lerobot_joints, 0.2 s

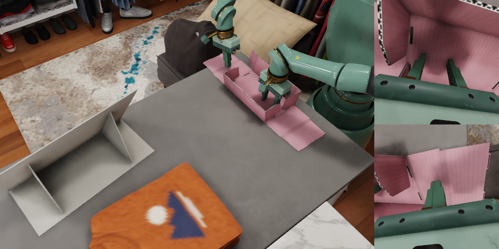R joints 113 61 -125 100 -91 64 11, 496 -301 31, 0 26 -97, 0 -97 -26, 0. L joints 94 -4 -102 73 113 -93 105, 492 -63 15, 1 0 -100, -1 -100 0, 45. Torso joints 257. Base. Camera 1216 447 925, -36 -51 -78, -82 57 0
{"right_j1.pos": 112.7, "right_j2.pos": 61.0, "right_j3.pos": -125.5, "right_j4.pos": 99.9, "right_j5.pos": -90.9, "right_j6.pos": 64.3, "right_j7.pos": 11.5, "right_grip.pos": 0, "left_j1.pos": 93.6, "left_j2.pos": -4.3, "left_j3.pos": -101.7, "left_j4.pos": 72.6, "left_j5.pos": 112.8, "left_j6.pos": -93.1, "left_j7.pos": 105.5, "left_grip.pos": 41, "t1.pos": 256.8, "forward.pos": 0.0, "left.pos": 0.0, "turn_left.pos": 0.0}

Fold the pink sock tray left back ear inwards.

{"right_j1.pos": 114.3, "right_j2.pos": 70.6, "right_j3.pos": -125.3, "right_j4.pos": 108.7, "right_j5.pos": -97.3, "right_j6.pos": 67.5, "right_j7.pos": 12.0, "right_grip.pos": 0, "left_j1.pos": 93.8, "left_j2.pos": -4.3, "left_j3.pos": -101.8, "left_j4.pos": 72.8, "left_j5.pos": 112.7, "left_j6.pos": -93.1, "left_j7.pos": 105.9, "left_grip.pos": 41, "t1.pos": 252.6, "forward.pos": -0.1, "left.pos": 0.0, "turn_left.pos": 0.0}
